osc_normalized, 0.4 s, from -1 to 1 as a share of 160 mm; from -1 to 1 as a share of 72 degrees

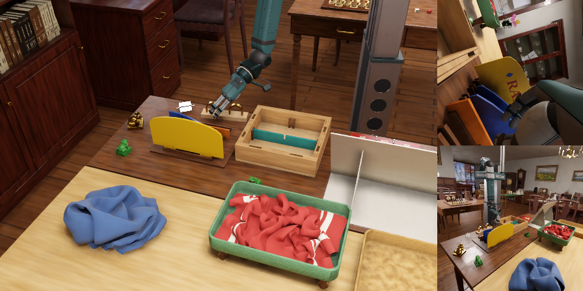R 496 472 98, 59 15 -79, 23 91 34, 20, tips 15 29 124, 22 65 125, 4 65 125. Base. Camera 277 1742 972, 13 -77 -62, -99 -14 -5

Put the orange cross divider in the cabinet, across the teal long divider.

[0.004, -0.008, -0.002, 0.000, 0.000, 0.000, 0.58, 0.000, 0.000, 0.000, 0.000, 0.000, 0.000, 0.000, 0.000, 0.000, 0.075, 0.001, 0.010]
